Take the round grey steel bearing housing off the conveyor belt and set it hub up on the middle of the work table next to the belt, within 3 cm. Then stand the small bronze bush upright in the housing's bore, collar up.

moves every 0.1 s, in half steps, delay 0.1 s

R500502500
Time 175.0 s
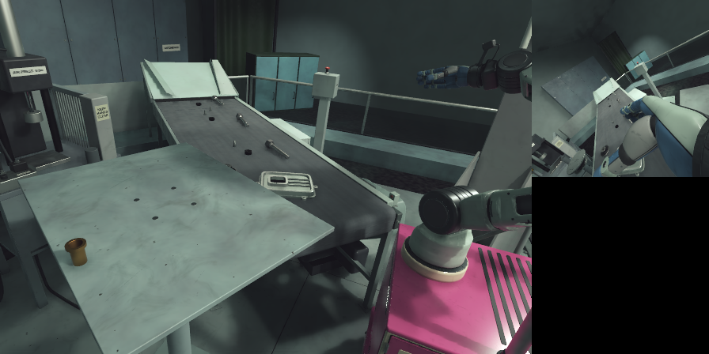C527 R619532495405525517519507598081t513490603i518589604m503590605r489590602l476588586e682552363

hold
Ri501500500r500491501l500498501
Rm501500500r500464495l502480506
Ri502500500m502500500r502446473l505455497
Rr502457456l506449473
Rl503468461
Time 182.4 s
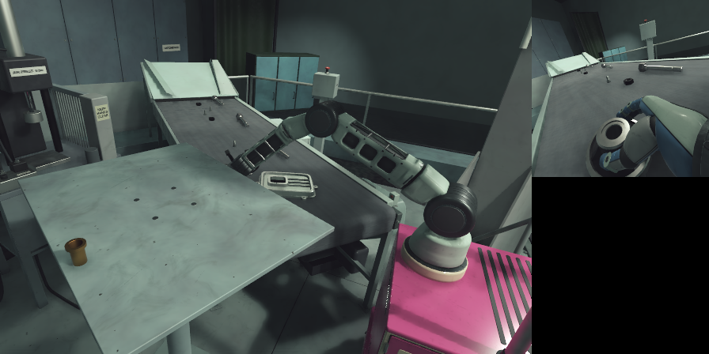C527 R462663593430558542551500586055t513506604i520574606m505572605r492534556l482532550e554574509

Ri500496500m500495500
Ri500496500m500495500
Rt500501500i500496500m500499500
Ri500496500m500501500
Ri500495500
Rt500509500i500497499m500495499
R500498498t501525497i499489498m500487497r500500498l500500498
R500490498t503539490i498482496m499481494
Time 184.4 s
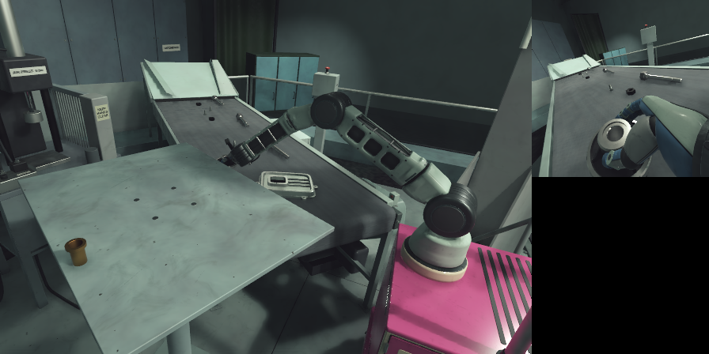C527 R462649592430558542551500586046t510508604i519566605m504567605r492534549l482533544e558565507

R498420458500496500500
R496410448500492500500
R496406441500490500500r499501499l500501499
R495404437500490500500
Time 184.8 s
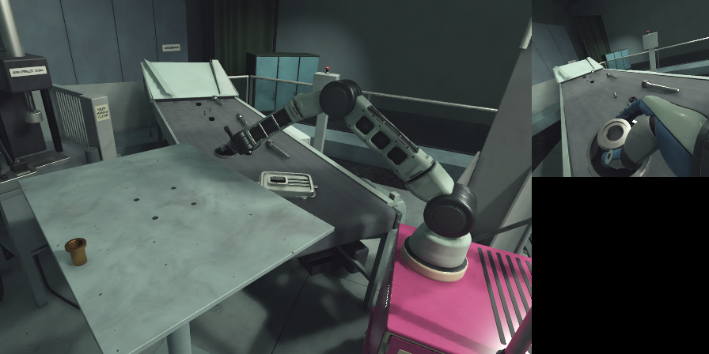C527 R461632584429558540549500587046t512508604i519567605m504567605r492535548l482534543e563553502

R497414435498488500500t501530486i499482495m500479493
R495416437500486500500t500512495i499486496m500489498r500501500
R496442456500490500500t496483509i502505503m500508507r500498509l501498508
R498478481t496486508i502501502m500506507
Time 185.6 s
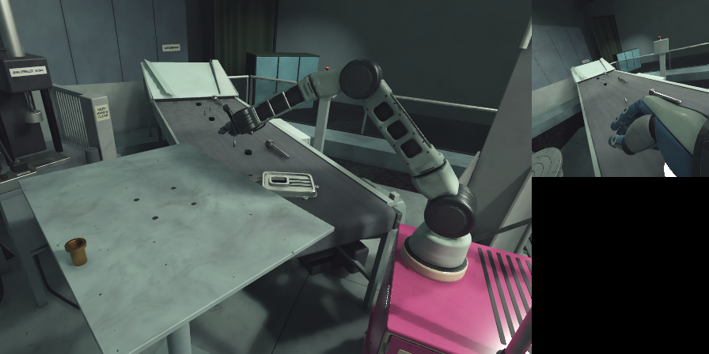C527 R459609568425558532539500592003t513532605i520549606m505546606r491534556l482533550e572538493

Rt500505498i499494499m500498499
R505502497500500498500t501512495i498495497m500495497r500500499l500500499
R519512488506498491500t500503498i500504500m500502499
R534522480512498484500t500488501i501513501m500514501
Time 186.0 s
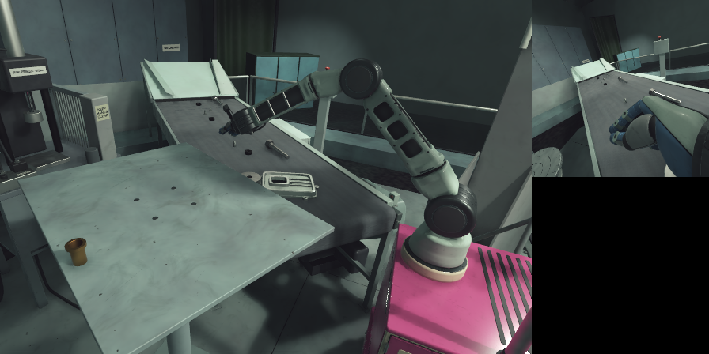C527 R460609568425558532539500592000t513536604i520543605m505543605r491534556l482533550e572538493

R541528475516498477500t500477501i501516501m500518501r500500501
R541530475517496473500t500478501i500517500m500519501r500500501l500500501
R540528479517496471500m500512500
R536526480517496471500
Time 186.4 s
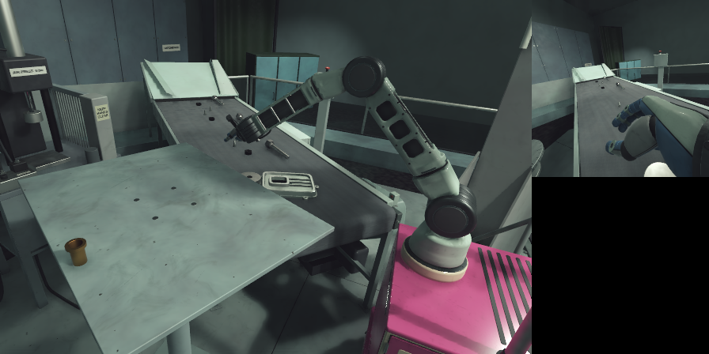C527 R468615563434566537536484592028t513519605i520559606m506560606r491534556l482533550e573535489

R534526480519496472500
R531526481520496470500
R530526481517498471500
R530526481517498471500
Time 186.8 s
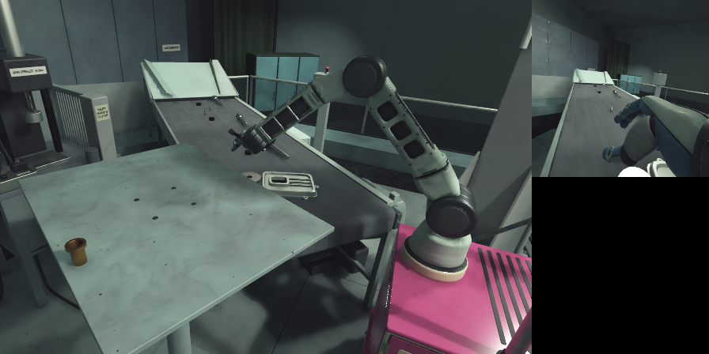C527 R476621559449573545527464589040t513513605i520565606m505566606r491534556l482533550e572535485

R529528482519496472500
R527530484519496472500
R527532484519496472500
R527534482517496471500
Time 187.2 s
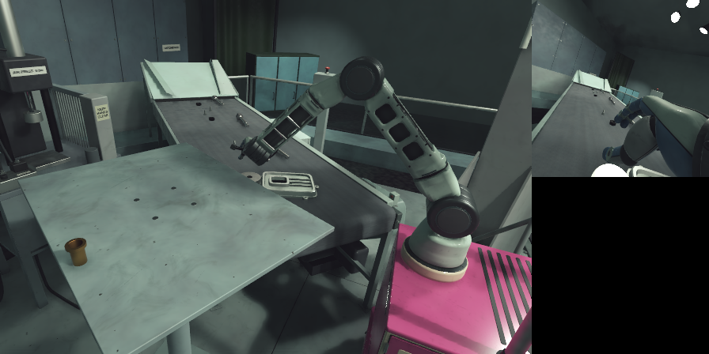C527 R482627556464576554515448584040t513513605i520565606m505566606r491534556l482533550e569536481

R529538482517496471500
R529540482519496472500
R527550482520496470500
R527560484517498473500
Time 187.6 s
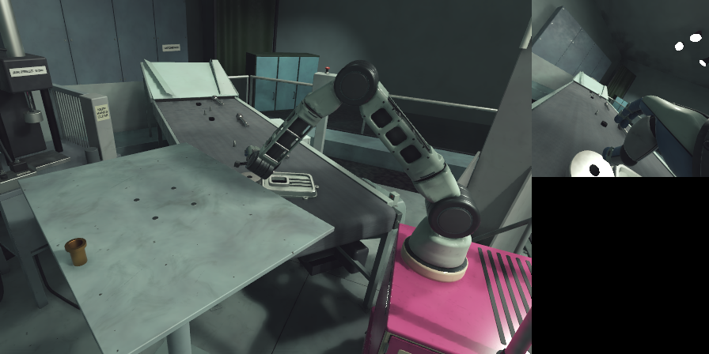C527 R489635552478574563499435576040t513513605i520565606m505566606r491534556l482533550e564539478

R522562487513498483500
R515560491506500491500
R507552496
R502536499500500500500
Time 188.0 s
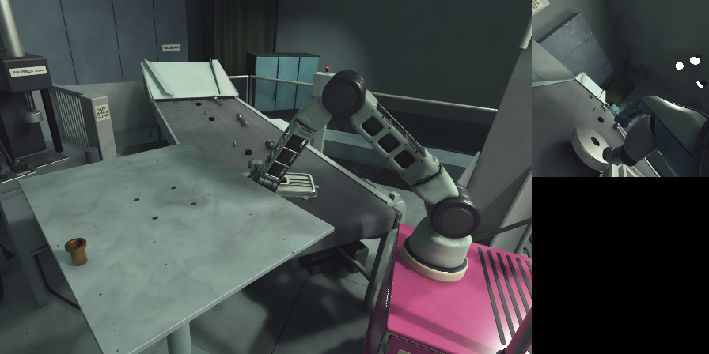C527 R493648550488571570488429570040t513513605i520565606m505566606r491534556l482533550e556547477

R502520500
hold
hold
R500500498
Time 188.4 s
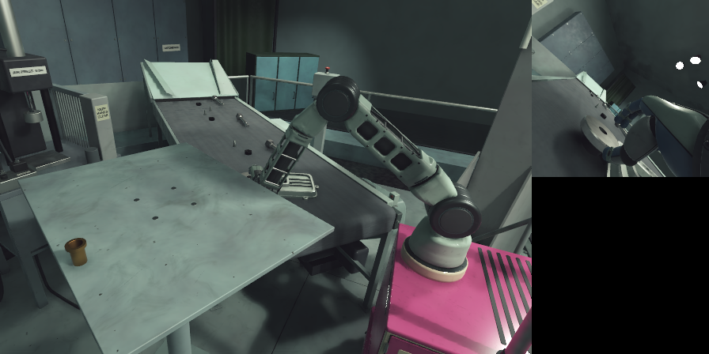C527 R494653550488571570488429570040t513513605i520565606m505566606r491534556l482533550e554550478

R500502500
R499512506500498500500
R499522514500496500500
R499526520500496500500
R497524522500496500500
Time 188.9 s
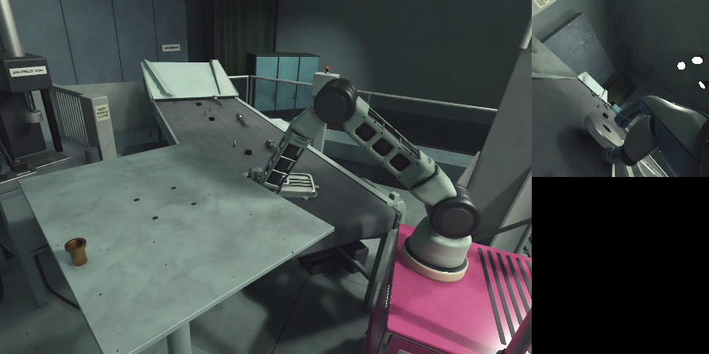C527 R493656552487571570487429569040t513513605i520565606m505566606r491534556l482533550e553552479

R497522522
R496518524e497514522
R496514524
R497510520
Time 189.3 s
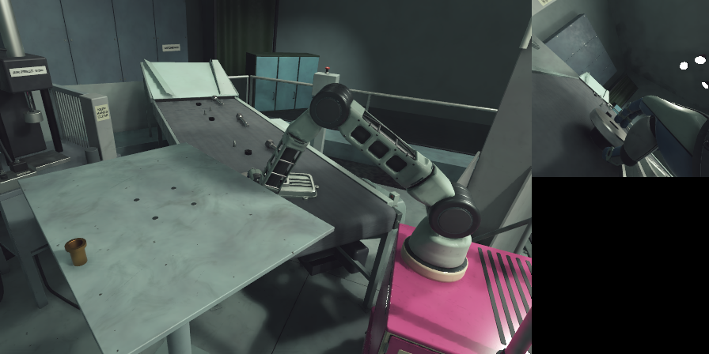C527 R492661558486571569486429569040t513513605i520565606m505566606r491534556l482533550e551556483

R498506516
R499504514t500502500i500498500m500499500
R499496506m500498500
R500488500t500504500i500496500m500495500
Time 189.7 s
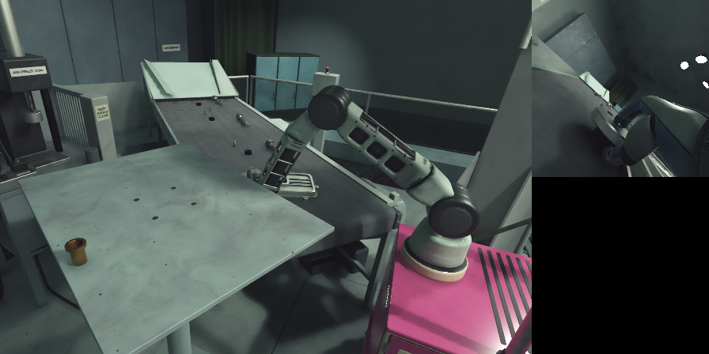C527 R491662561486571569486429569038t513514605i520564606m505565606r491534556l482533550e551558485

R502484500t500508499i499495499m500496499r500500499l500500499
R502484500t501517496i499491498m500493497r500500497l500500498
R500482502t502528491i499487496m499489495l501500498
R499480506t502527490i499488497m499489496l501500498
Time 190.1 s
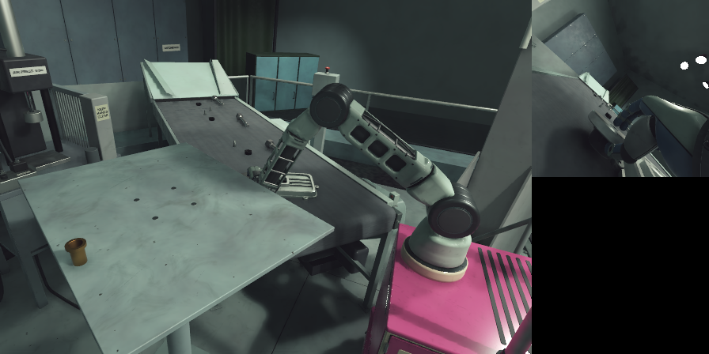C527 R491659561486571569486429569022t513524603i519557604m505559604r491534554l482533549e552556485

R500478508t502523490i499490497m499491497r500500498l501501498
R500478508i499489496m500492497r500500498
R498480510t503520490i499488496m500492497r500500498l500500498
R497482514t503522489i498484495m500487496r500500498l500500498
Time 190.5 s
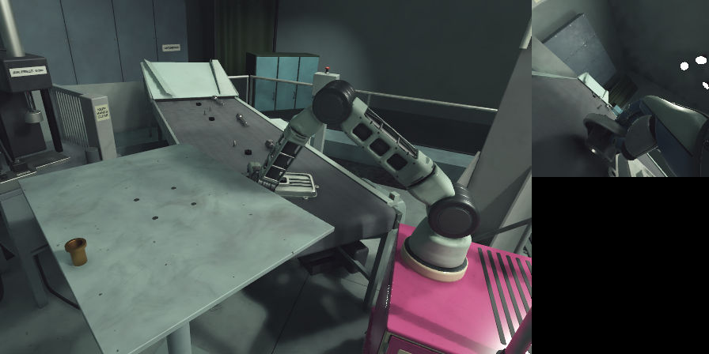C527 R491655564486571569486429569009t513532601i519553604m505554602r492534552l482534547e553554485

R496482516t502519492i498486496m500489497r500500498
R498482516t502515495i498489497m500491498r500500498l500500498
R500484508t501511497i499494498m500495498r500501498
Rt501507498i500497499m500498499r500501498l500501498
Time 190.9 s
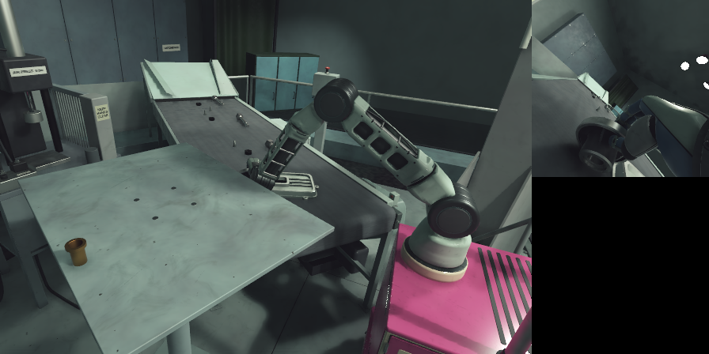C527 R490652567486571569486430569008t513530603i519550604m505551604r492534549l482534545e555553486

Rt501504499i500499500m500501500
Rt500502499i500501500m500502500r500501499
Rt500504499
Rt500511496i500496499m500497499r500501501l500500501
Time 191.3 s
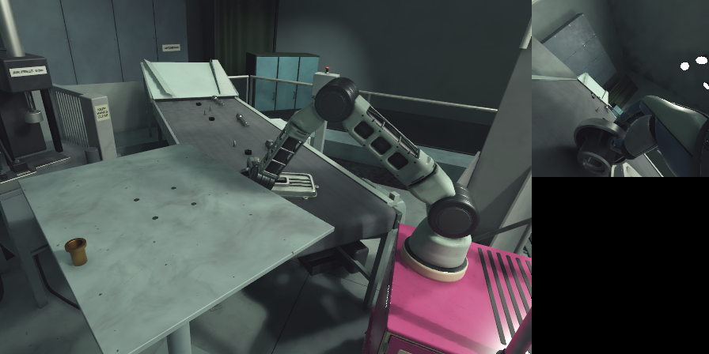C527 R490651567486571569486429569012t513527604i519551604m505552604r492535548l482535543e555552486

Rt502519493i499492498m499493498
Rr500501500
R500498502t502520492i499491497m500493497l500500499
R499494506492500498500m500492497r500500499
R499492512484500496500t502520492i499491497
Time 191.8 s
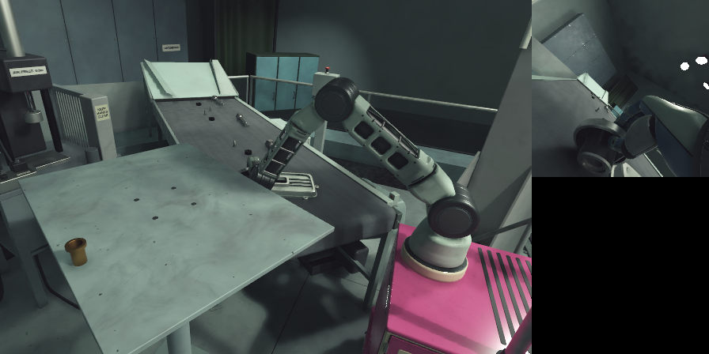C527 R490651567486571569486430570008t513529603i519549604m505550603r492536548l481535543e555552486

R497488520477500494500
R496488524471500493500
R496488526467500494500
R496490526467500494500
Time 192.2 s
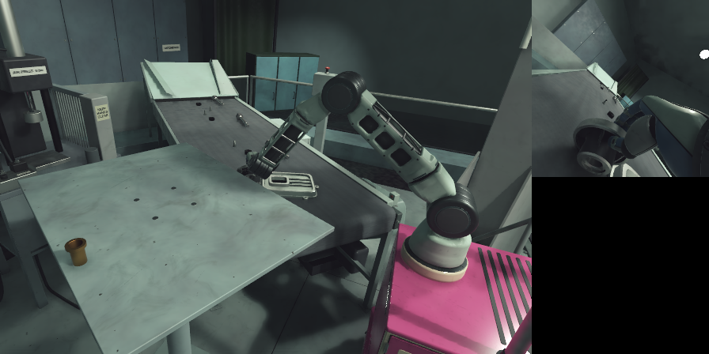C527 R489649571490583555483445581008t513529604i519549605m505550604r492536547l481535543e560548489

R496492526469500492500
R494494523473500493500
R495496519477500494500
R496496516481498495500
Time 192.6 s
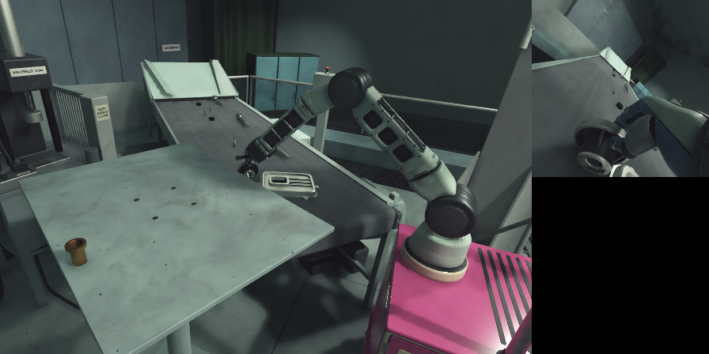C527 R488647576494593535481464591008t513529604i519549605m505550604r492536547l481535543e566545495

R500494508
R500492502496500501500
R500488498
R502484500
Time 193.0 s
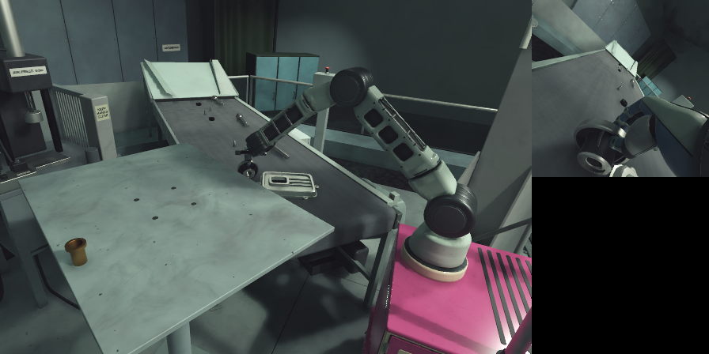C527 R488647578495596528480472594008t513529604i519550605m505550604r492536547l481535543e568545498

Rt502521491i499489496m500491496
hold
hold
hold
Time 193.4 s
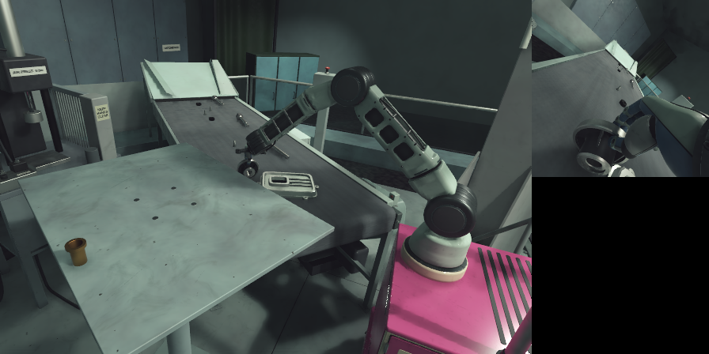C527 R488645578495596528480471594008t514529604i520549605m506550604r492536547l481535543e569544499

R501494496
hold
hold
R500494498
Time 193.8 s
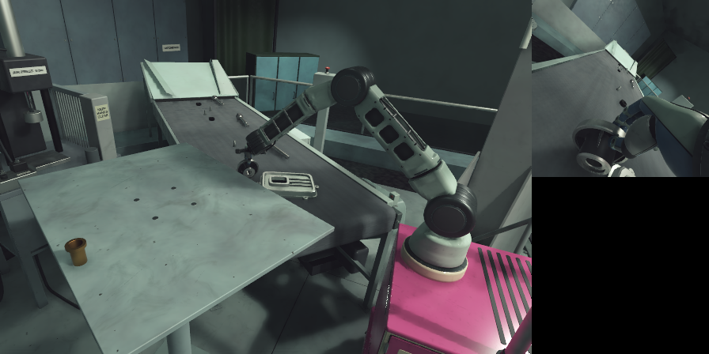C527 R488645578495596528480471594008t514529604i520549605m506550604r492536547l481535543e569544498

hold
hold
R500494498t503526488i497487495m498489495
R500490498t505535481i496483492m498484492
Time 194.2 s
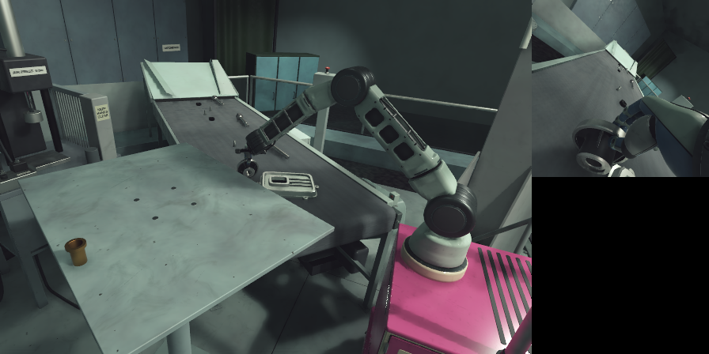C527 R488645578495596528480471594008t513529604i520549605m506550604r492536547l481535543e569544498

R500488498t505536479i497482491m499484491
R503486497t505537478i499480490m499484491
R503484497m499486492
R500482498t501536479i501478490m501488494
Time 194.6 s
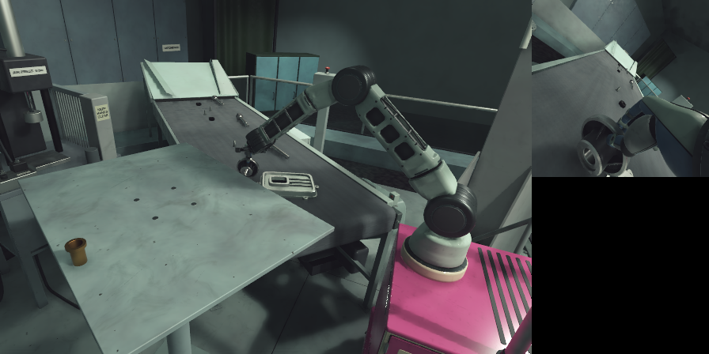C527 R488644577495596528480471594005t517530604i516550605m503546603r492536547l481535543e569544498

hold
R500492498
Rt499537477i497481490m496487492
hold
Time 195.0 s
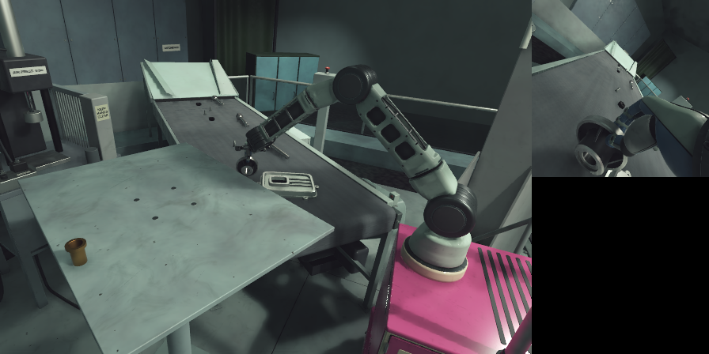C527 R488642578495596528480471594007t517529604i519549605m508547604r492536547l481535543e570543498

R501494496
R501486496
R501478496t503537478i496482491m498484490
R501468494
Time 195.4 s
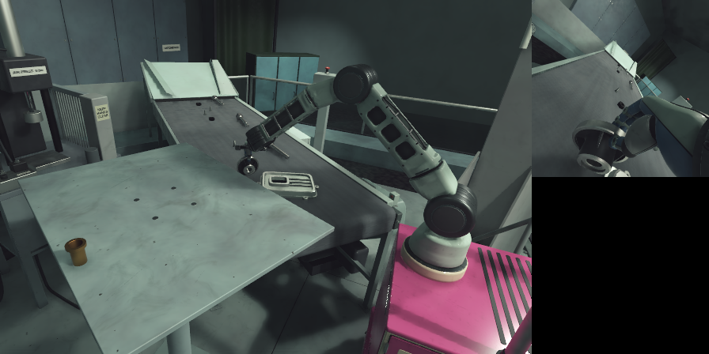C527 R487641577495596528480471594007t512529604i520548605m506550605r492536547l481535543e570543498

R502462492
R502454490
R503448488
R502442482
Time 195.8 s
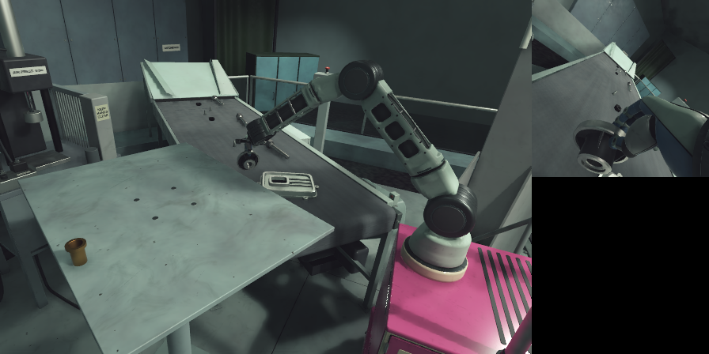C527 R488633576495596528480471594007t512529604i520548605m505549604r492536547l481535543e573539496

R502436476t506537478m499483490
R504432466
R506428458500498500500
R504426450
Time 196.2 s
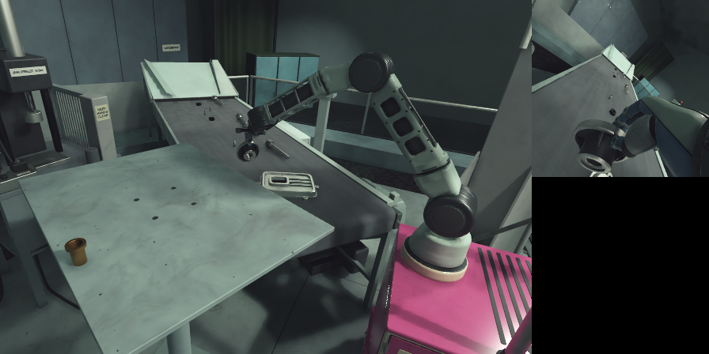C527 R488620570495596528480471594007t513529604i520548605m506549604r492536547l481535543e579533492

R504426441
R506426435
R507428432
R507434430500498500500
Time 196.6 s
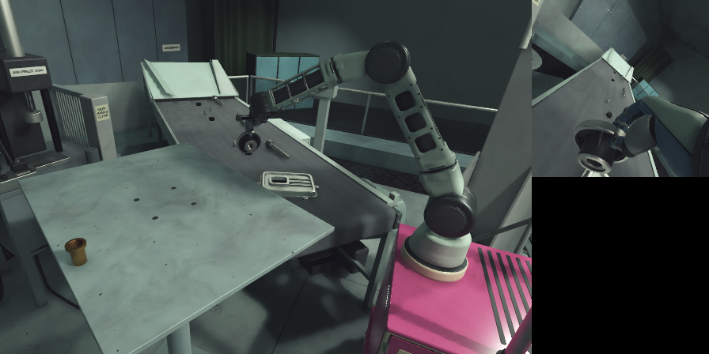C527 R489604557495596528479471594007t513529604i520548605m507549604r492536547l481535543e586524485

R508434428
R508434428
R507434430
R506436427500498498500t507537478
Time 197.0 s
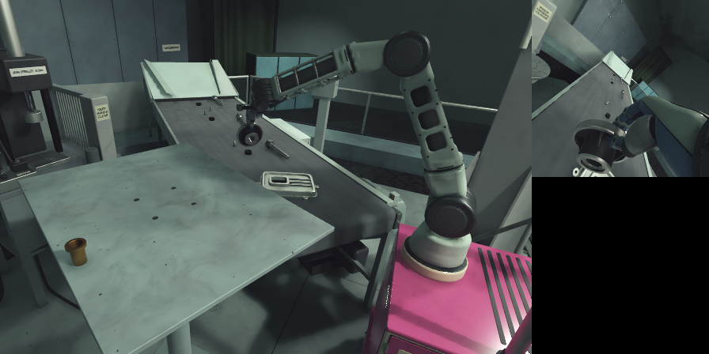C527 R490591542495596528478471593007t513529604i520548605m507549604r492536547l481535543e594518477

R502440424
R501442420
R498446417
R494452416500498500500
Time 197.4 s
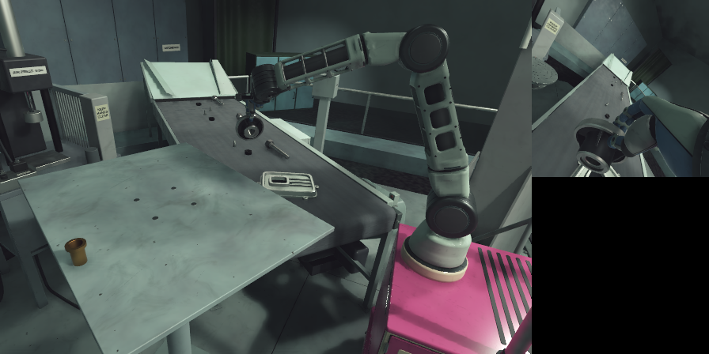C527 R490579526495596528477471593007t514529604i520548605m507549604r492536547l481535543e599514470

R489460413
R485464410
R483472411
R479480410500498500500
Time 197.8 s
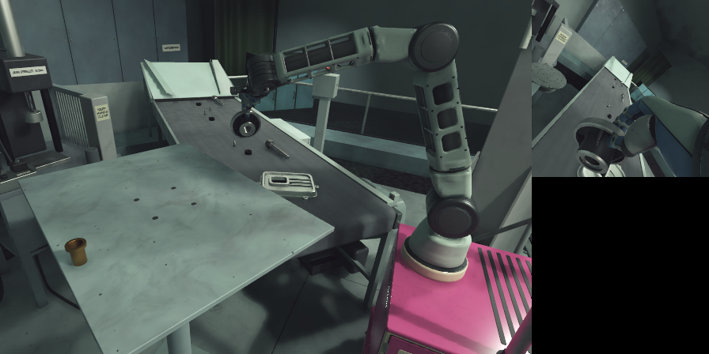C527 R487571507495596528476471593007t515529604i520548605m507549604r492536547l481535543e601512464

R475484409
R473490411
R471496408501498502500
R471500410
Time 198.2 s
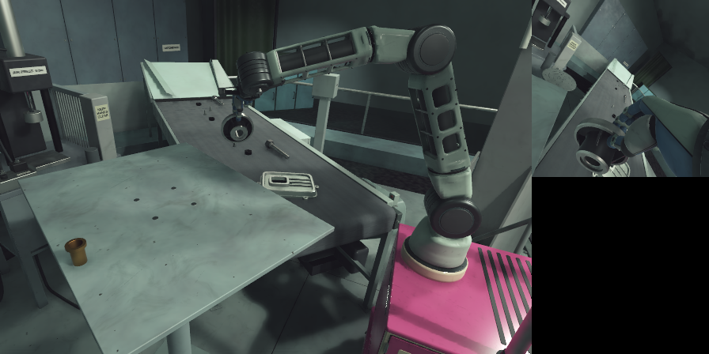C527 R481569487495596528475471593007t515529604i520548605m507548604r492536547l481535543e596514460

R470498412500498500500
R468500412
R468500412
R468502412500498500500
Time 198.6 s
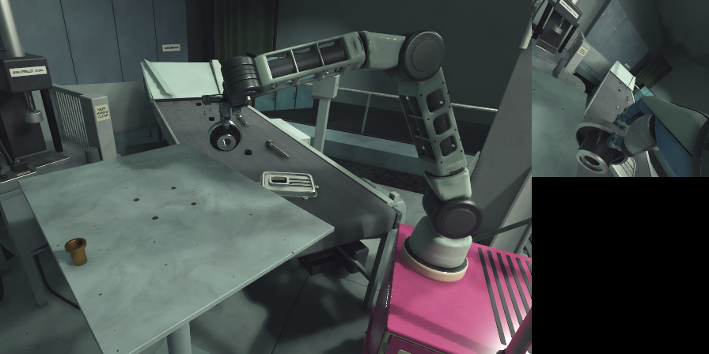C527 R473569468494596528474471592007t515529604i520548605m507548604r492536547l481535543e588517455

R470502412
R469500408
R469500410
R470502412500498500500
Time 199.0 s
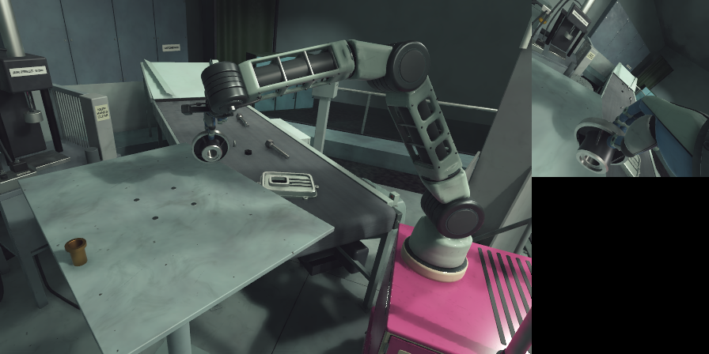C527 R466570449494596528474471592007t515529604i520548605m507548604r492536547l481535543e578523449

R472504413
R473504411
R472504413
R475506420500498502500
